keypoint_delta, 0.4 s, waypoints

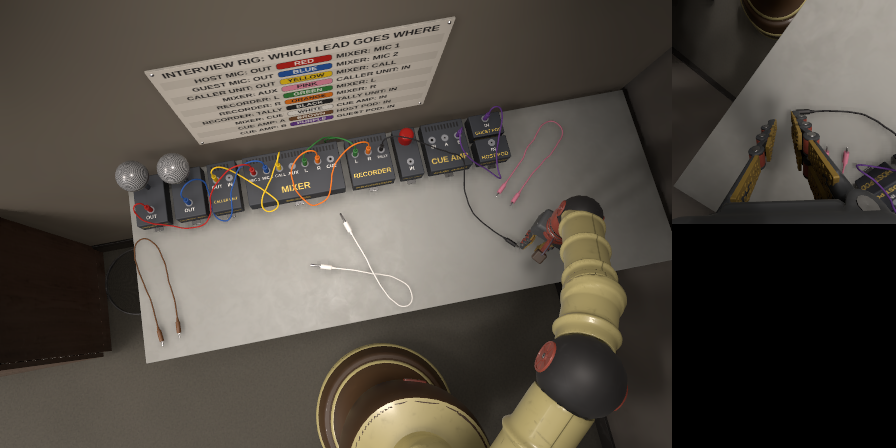R 504 1205 204, 7 100 -4, -81 8 59, 24. Base. Camera 1294, -1 98 21, 100 1 0

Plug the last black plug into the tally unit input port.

R501500501469501481529499516 B500500500
